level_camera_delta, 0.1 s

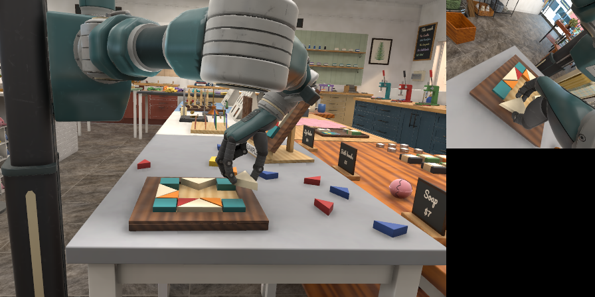R 50 193 619, 1 100 0, -97 1 -24, 30, tips 14 24 124, 24 69 126, 6 69 125, -10 42 56, -22 42 51. Base. Camera 261, 1 22 98, 100 -5 0

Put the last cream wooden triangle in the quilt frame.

R465505500500484501486t501511498i499495499m500495499r500500500l500500500
